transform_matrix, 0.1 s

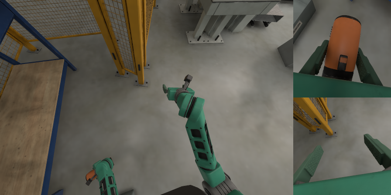R 457 -243 722, 67 -22 -71, -31 -95 -1, 104. L 112 427 324, -17 61 -78, 96 27 -1, 61. Base. Camera 253 -17 1222, 35 -11 -93, -29 -96 0
right matrix: 0.672 -0.311 0.672 0.457 -0.224 -0.950 -0.215 -0.243 0.705 -0.006 -0.709 0.722; gripper: 0.104
left matrix: -0.202 0.964 -0.175 0.112 0.749 0.267 0.606 0.427 0.630 -0.009 -0.776 0.324; gripper: 0.061
base: 0.000 0.000 0.000

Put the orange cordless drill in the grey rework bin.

right matrix: 0.672 -0.312 0.671 0.457 -0.225 -0.950 -0.217 -0.242 0.706 -0.005 -0.709 0.721
left matrix: -0.277 0.930 -0.241 0.063 0.712 0.367 0.599 0.450 0.645 -0.006 -0.764 0.345; gripper: 0.052
